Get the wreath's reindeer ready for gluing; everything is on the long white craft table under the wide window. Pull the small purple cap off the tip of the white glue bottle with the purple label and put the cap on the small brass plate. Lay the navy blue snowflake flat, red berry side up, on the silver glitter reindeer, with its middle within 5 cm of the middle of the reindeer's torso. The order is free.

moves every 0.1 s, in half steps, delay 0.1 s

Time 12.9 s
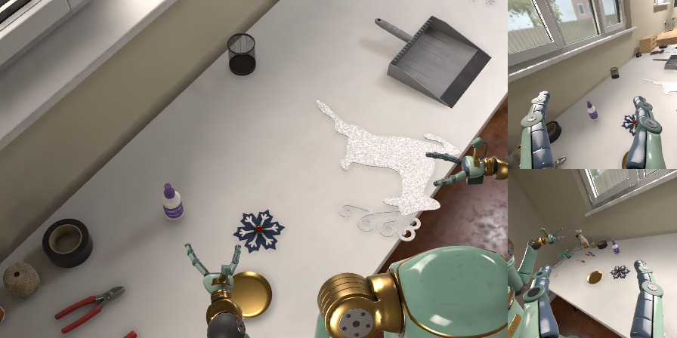C557 R582786435400507502504535593083t500451596i500549597e647820389 L471785391483507598593535513083t500550596i500451597e514818312

R501498497 L501498497
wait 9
R499504498 L501504497
R499516498e511508500 L501516497e502514499
R501530497e521520502 L499530498e499528498
R502542499e520532500 L499542498e502538499
R502552499e514536496 L501552497e509542500
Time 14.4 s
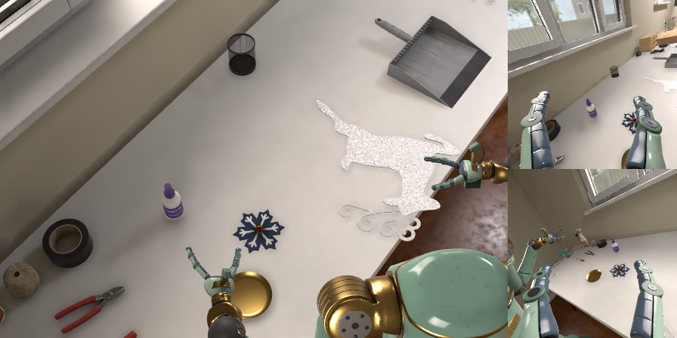C557 R582791435400507502504535593083t500450596i500549597e649822389 L470790392483507598593535513083t500550596i500451597e515821312

R501548497e512538497 L501548497e507542501
R500542496e509538500 L501542497e503540501
R499538498e508536503 L499540498e500538500
R499540498e510536502 L499540498e501538502
R501540497e510536502 L499540498e501538502
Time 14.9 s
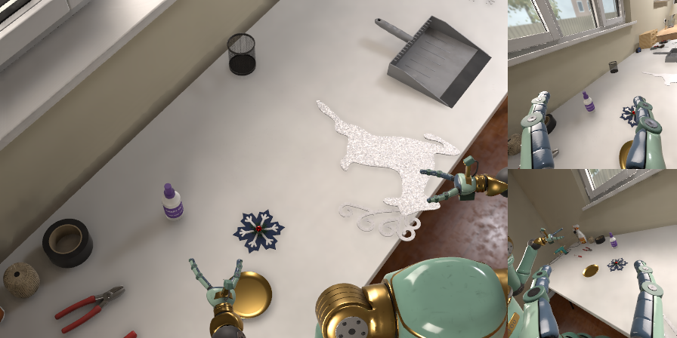C557 R582803435400507502504535593083t500450596i500549597e652832389 L470803392483507598593535513083t500550596i500451597e516832312

R501540497e510536502 L501540497e503540501
R501538497e511536504 L501538497e503540501
R501528497e510532509 L501530497e496536500
R501514497e510518509 L501516497e493522499
hold
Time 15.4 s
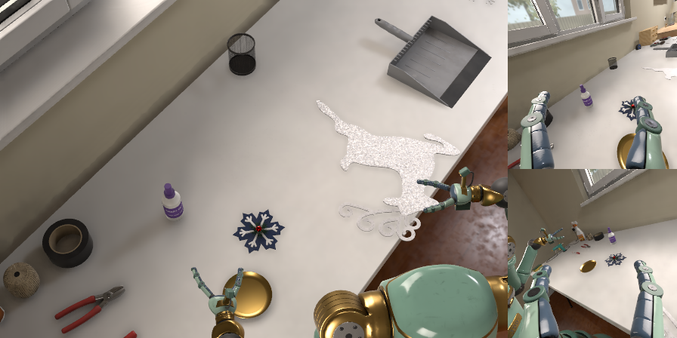C557 R582813435400507502504535593083t500450596i500549597e655841389 L471812391483507598593535513083t500550596i500451597e516842312

hold
hold
L499500498
R499500498 Lt500499500i500501500
L497504503t500495500i500505500
L492512512498498496500t500495500i500505500
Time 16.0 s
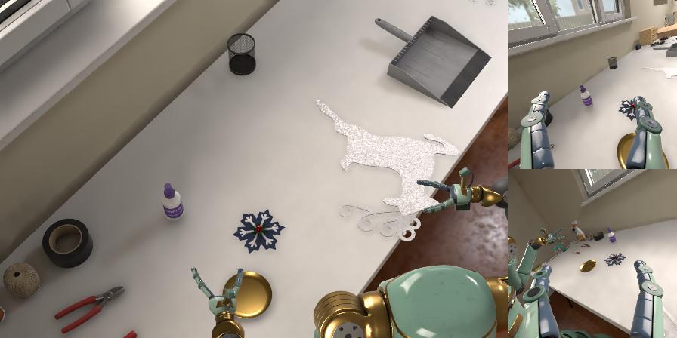C557 R582813435400507502504535593083t500450596i500549597e656842390 L470812391483507598593535513083t500549596i500451597e516843312

L484526529496494491500t500495500i500505500
L476542548494490487500t500495501i500508502
L469556562493486485500t500483502i500526501
L466564570493486484500t500496501i500509501
L465564573492486482500t500488500i500520498
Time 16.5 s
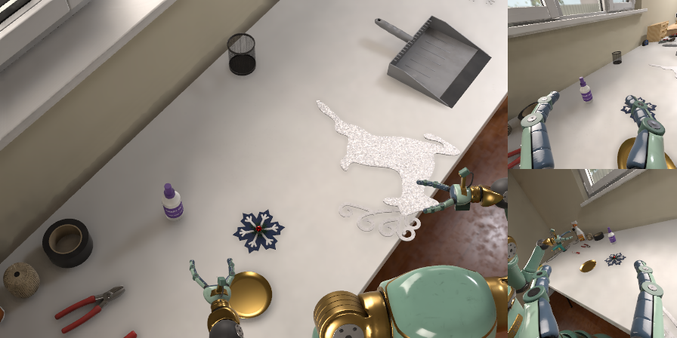C557 R582813435400507502504535593083t500450596i500549597e656842390 L465822402477513597594528519062t500538598i500465599e510845317

L463564574489484481500t500509498i500486498
L463566574489484481500
L463566574492486482500
L463566574492486482500
L463566574490484483500i500497499
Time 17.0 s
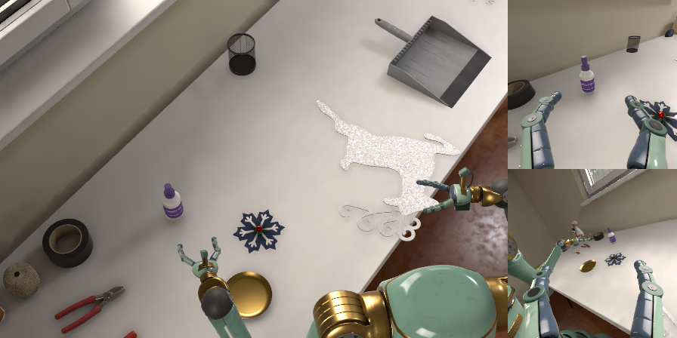C557 R582813435400507502504535593083t500450596i500549597e656842390 L455840422468525591595513530070t500541597i500461598e504853336

L466564570490486483500
L469560564493488484500
L478546549494490487500
L487530530496492491500
L493516514
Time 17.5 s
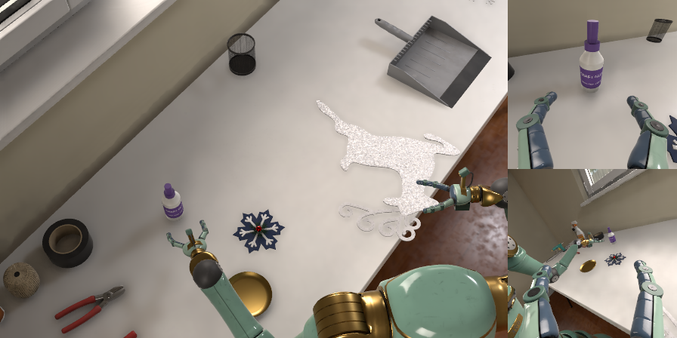C557 R581813435400507502504535593083t500450596i500549597e656842390 L446856440462537585591501540074t500542596i500458597e502855356

L498506505
hold
L499498498
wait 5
L501498497
hold
L501498497
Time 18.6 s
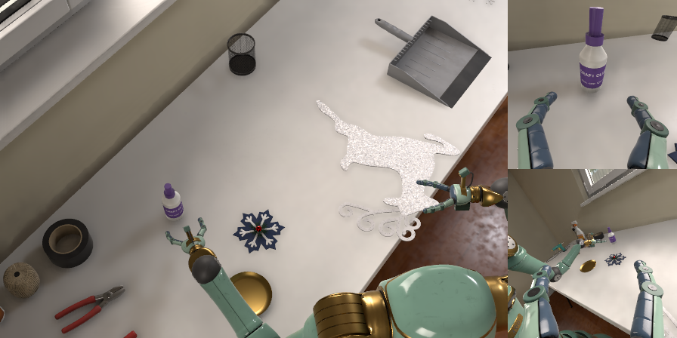C557 R582813435400507502504535593083t500450596i500549597e656842390 L445859442461539584591500542074t500542596i500458597e501855359

hold
L501498497
hold
L497500503
L494504511
L488512527499498498500
L480520544
L477522552
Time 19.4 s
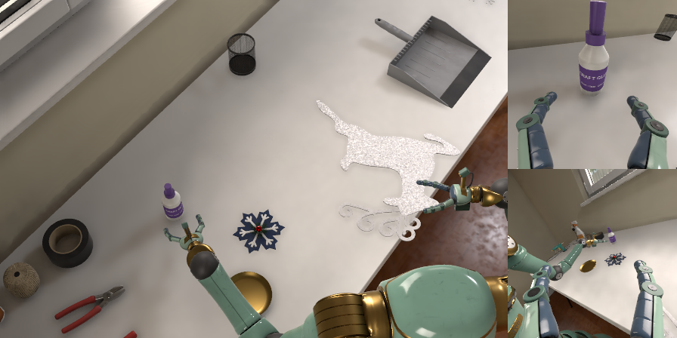C557 R582813435400507502504535593083t500450596i500549597e656842390 L443861446461539583590500543074t500542596i500458597e501855362

L476522548
L478520545
L480518544
L483516536
L487512525
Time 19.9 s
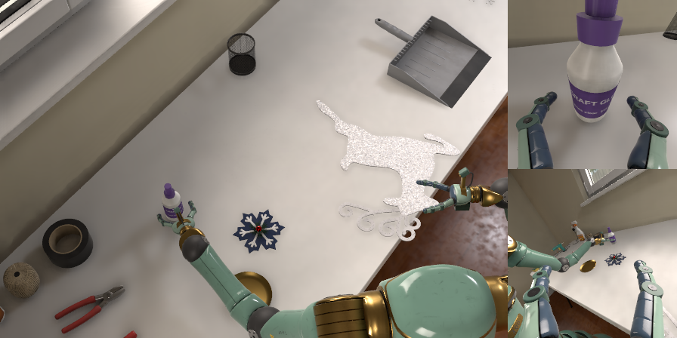C557 R582813435400507502504535593083t500450596i500549597e656842390 L437867460461539583590500543074t500542596i500458597e495849375

L493506514
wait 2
Lt500499500i500502500
Lt500494500i500505500
Li500505500
Li500506500
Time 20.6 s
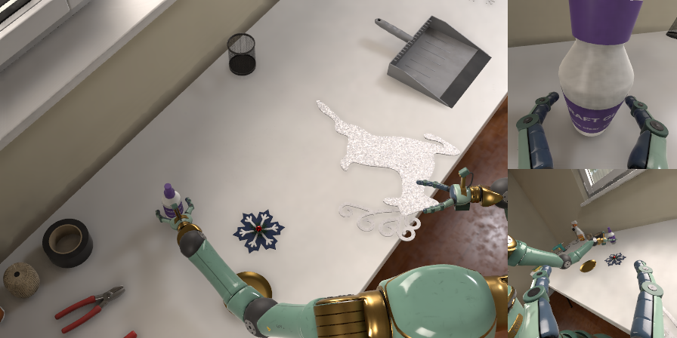C557 R582813435400507502504535593083t500450596i500549597e656842390 L435868462461539583590500543067t500539596i500461597e494846379

Li500506500
Lt500499500i500506500
Lt500501500i500506500
Lt500503500i500505500
Li500505500
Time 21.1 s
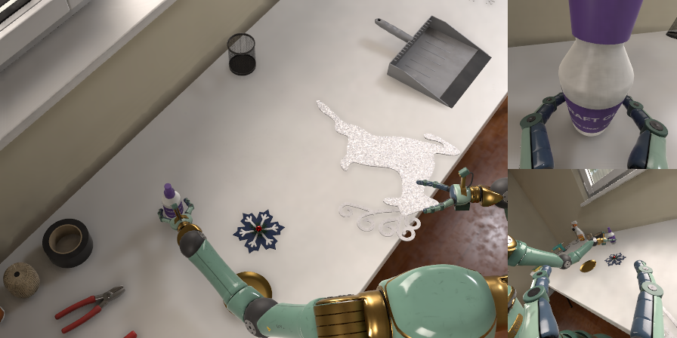C557 R582813435400507502504535593083t500450596i500549597e656842390 L435868462461539583590500543057t500537596i500469597e494846379

Li500505500
Li500505500
Lt500497500i500502500
Lt500489500i500510499
Lt500481499i500520495
Lt500476496i500529489
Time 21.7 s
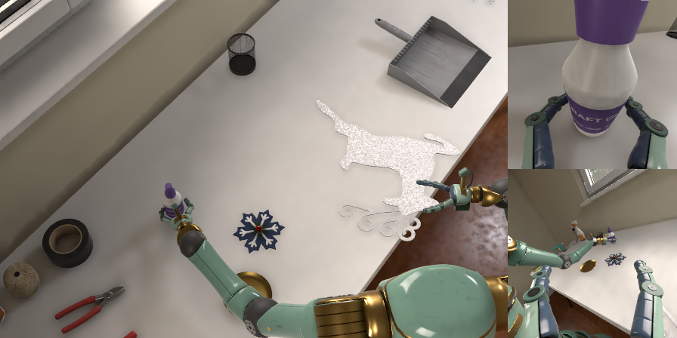C557 R581813435400507502504535593083t500450596i500549597e656842390 L435868462461539583590500543049t500535597i500475597e494846379

Li500527489
Lt500476495i500530487
hold
Li500531486
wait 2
R497500499t500505500i500493500 L504486498500504500500
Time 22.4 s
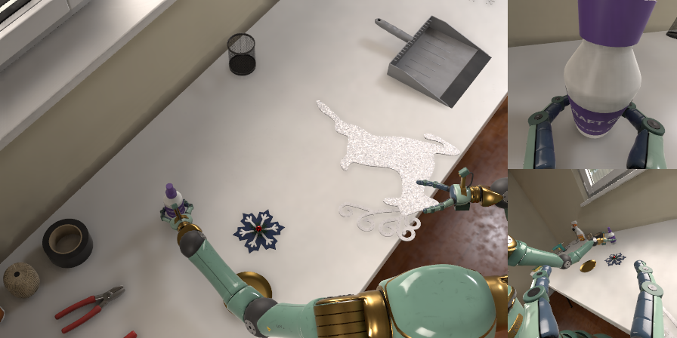C557 R582813435400507502504535593083t500450596i500549597e656842390 L435868462461539583590500543041t500530596i500478596e494846379

R492502501501502497500t500512496i500488496 L510472498500508500500
R485506505502502495500t500512495i500489495 L530456498500514500500
R479512507503504492500t500510492i500488489 L549448496501520502500
R471516513504506489500t500513490i500489490 L570462495500524500500
R461518515508506488500t500511493i500490493 L584478497500526500500
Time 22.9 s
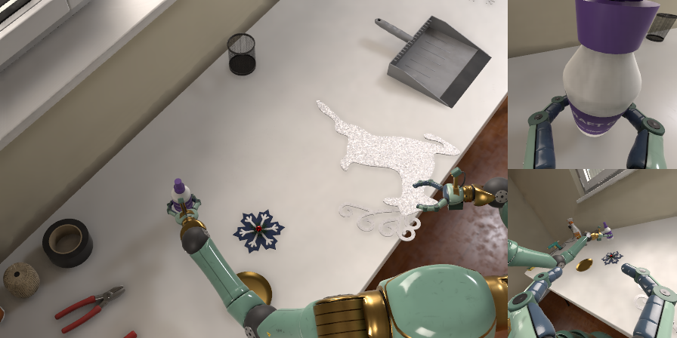C557 R577816437401512504508533594055t500466590i500532590e655842392 L443860462471539587595500531040t500530596i500478596e494848375

R454522519507506486500t500508496i500497497 L591490499500528500500
R453524521506508484500t500504499i500497499 L595496497500528500500
R450524520508508483500i500497500 L594498495500528500500
R450524520508508483500 L595498497502526499500
R448524521508508483500t500501500i500498500 L593498498502526499500
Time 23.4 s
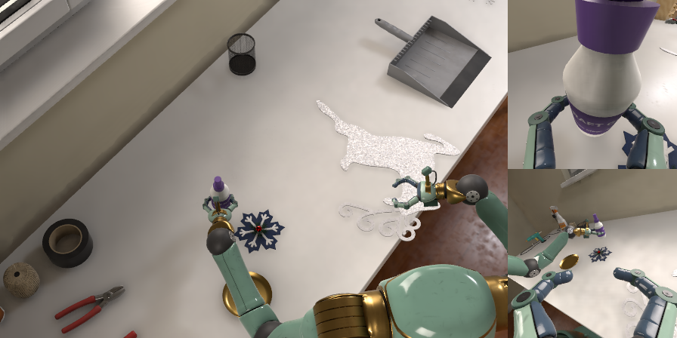C557 R564822443404525512518525595037t500477585i500524585e648842400 L468858462494540592600500507040t500530596i500478596e499853368

R450524520506508484500 L593498498500528500500
R450524520506508484500 L592498496500528500500
R450526520508508483500 L592498496500526500500
R448526521508508483500 L593498498500526500500
R450524520508508483500 L593498498500528500500
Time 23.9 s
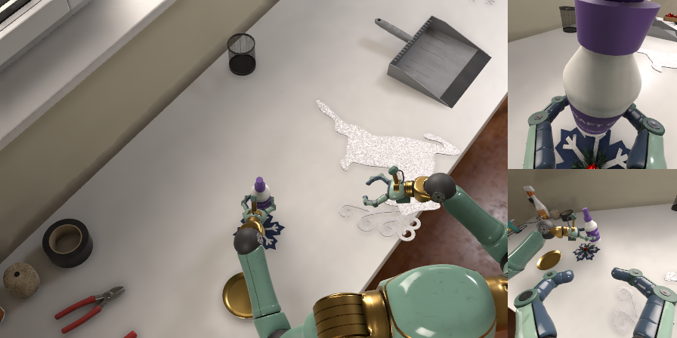C557 R550830449410538521528515595035t500477585i500523585e637842408 L494858462517540590598500482040t500530596i500478596e504856364

R450524520508508483500 L593498498500528500500
R450526520506508484500 L591502497502526499500
R454524519506506484500 L584514497502526499500
R459522516507506486500 L571528497500524500500
R466518513506506489500 L545534497500518500500
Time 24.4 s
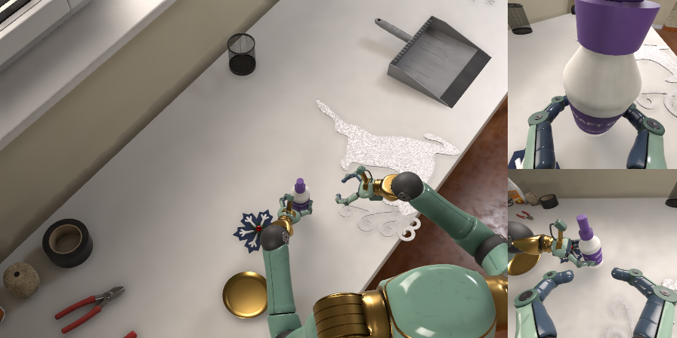C557 R537837455418550529536505593035t500477585i500523585e623842414 L518861462538539584591500458040t500530596i500478596e508858364

R475514509503504492500 L522534499500512500500
R485510505502502495500 L506528499
R490504502501502497500 L502518499501502502500
R496500500501502497500 L501508497
hold
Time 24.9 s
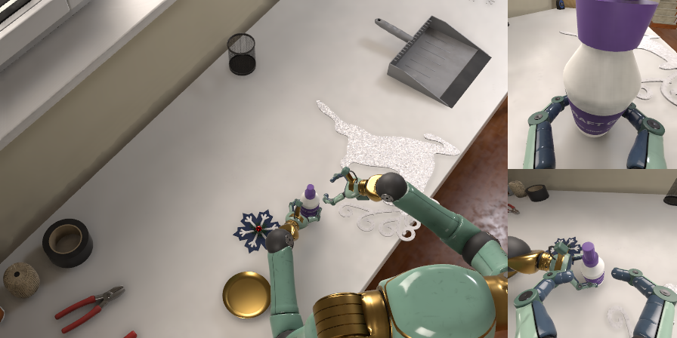C557 R532840458422554533539500592035t500477585i500523585e616841415 L522868462545539581587500451040t500530596i500478596e509858364

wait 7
R503498497
hold
hold
R501498497
hold
R499498498
R492506501
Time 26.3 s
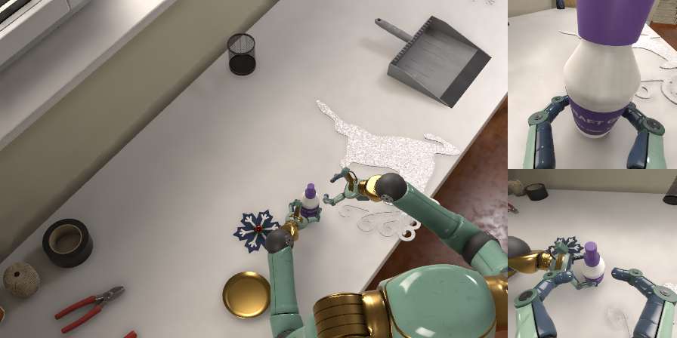C557 R532840457423554533539500592035t500477585i500523585e616841415 L522868462544539581587500452040t500530596i500478596e509858364

R481514506
R468520512
R461524515
R466522511
R476516506
